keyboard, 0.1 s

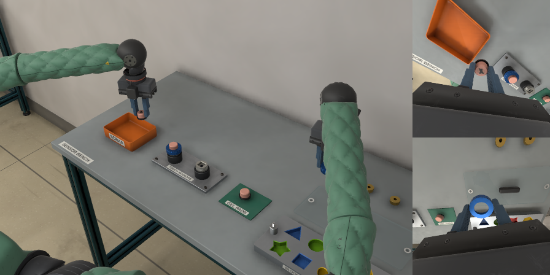R 278 890 1025, 0 100 0, 84 0 -55, 48. L -262 903 1344, 0 100 0, 95 0 -32, 26. Camera 1042, -4 60 80, 100 6 0

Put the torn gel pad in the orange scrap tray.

R> x13 L> a16 f2 w15 x2
